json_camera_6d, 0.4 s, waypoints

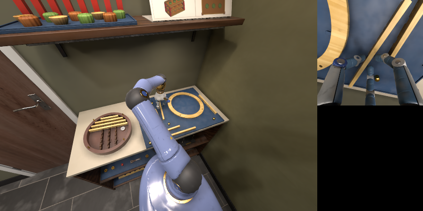R 12 0 884, 0 69 73, -99 12 -12, 27, tips 0 -22 147, 18 11 147, -18 11 146. Base. Camera 1530, 0 -69 -73
{"arm": {"position": [0.012, 0.000, 0.884], "rotation": [0.170, 0.717, -0.676, -0.985, 0.123, -0.118], "gripper": 0.027, "thumb": [0.000, -0.022, 0.147], "index": [0.018, 0.011, 0.147], "middle": [-0.018, 0.011, 0.146]}, "base": [0.000, 0.000, 0.000]}

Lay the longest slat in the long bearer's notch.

{"arm": {"position": [0.012, 0.005, 0.890], "rotation": [0.160, 0.720, -0.675, -0.987, 0.116, -0.111], "gripper": 0.027, "thumb": [0.000, -0.021, 0.146], "index": [0.018, 0.011, 0.147], "middle": [-0.018, 0.010, 0.146]}, "base": [0.000, 0.001, 0.000]}
